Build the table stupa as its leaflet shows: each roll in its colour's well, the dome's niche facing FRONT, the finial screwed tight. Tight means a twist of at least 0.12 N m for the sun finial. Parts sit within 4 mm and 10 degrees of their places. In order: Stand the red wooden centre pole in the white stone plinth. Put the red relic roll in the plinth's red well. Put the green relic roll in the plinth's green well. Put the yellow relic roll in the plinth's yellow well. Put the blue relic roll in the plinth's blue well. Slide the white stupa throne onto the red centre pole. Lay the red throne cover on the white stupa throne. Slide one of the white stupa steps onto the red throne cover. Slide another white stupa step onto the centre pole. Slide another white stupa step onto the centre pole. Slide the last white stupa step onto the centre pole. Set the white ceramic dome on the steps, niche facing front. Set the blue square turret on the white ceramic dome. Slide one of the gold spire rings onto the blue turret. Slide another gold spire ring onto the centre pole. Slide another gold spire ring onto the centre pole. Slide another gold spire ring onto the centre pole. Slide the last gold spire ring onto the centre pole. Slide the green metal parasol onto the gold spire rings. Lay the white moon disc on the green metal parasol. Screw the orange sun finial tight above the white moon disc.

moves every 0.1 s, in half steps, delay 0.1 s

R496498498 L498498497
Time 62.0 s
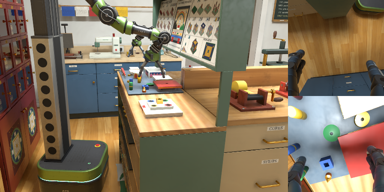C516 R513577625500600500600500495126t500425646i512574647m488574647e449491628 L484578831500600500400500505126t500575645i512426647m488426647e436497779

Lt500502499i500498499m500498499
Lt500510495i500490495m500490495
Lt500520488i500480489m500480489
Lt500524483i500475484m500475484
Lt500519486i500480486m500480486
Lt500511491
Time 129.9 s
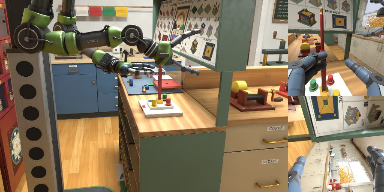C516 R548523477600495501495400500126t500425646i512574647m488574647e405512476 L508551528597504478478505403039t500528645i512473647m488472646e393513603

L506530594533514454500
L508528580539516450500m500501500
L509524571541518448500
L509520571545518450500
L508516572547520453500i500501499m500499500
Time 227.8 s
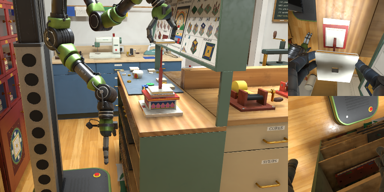C516 R465628492504598521502479598126t500412637i512587638m488587638e407517537 L522517539503599483598501518077t500548645i512454646m488453646e444499597

hold
L497498502
L496498505
hold
hold
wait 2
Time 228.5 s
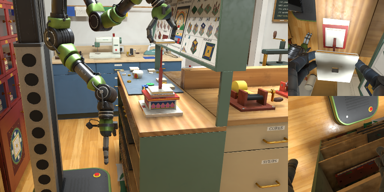C516 R465628492504598521502479598126t500412637i512587638m488587638e407517537 L521517539503598483598500518077t500548645i512454646m488453646e444499597

L491500495497500500500
L485506491494500499500
L485520491
L489536496496500501500
L493566500
L495590504
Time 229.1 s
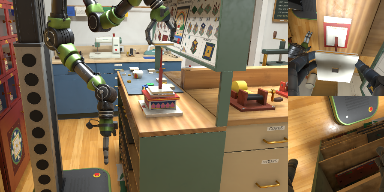C516 R465628492504598521502479598126t500412637i512587638m488587638e407517537 L520520537503598481598501518077t500548645i512454646m488453646e442501598

L495604504
L494604502
L494588502
L492570503
L494554502
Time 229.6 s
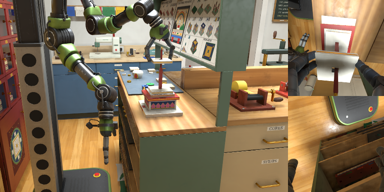C516 R465628492504598521502479598126t500412637i512587638m488587638e407517537 L519540537502598480598501518077t500548645i512454646m488453646e438504602

L492550503
L492564503
L491582505
L492590503
L492586503
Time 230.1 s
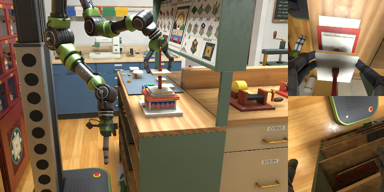C516 R465628492504598521502479598126t500412637i512587638m488587638e407517537 L519554538502598480598501518077t500548645i512454646m488453646e436506604

L494568502
L495552504
L495532504
L495520504t500471496i500524497m500524497
Lt500490500i500508500m500508500
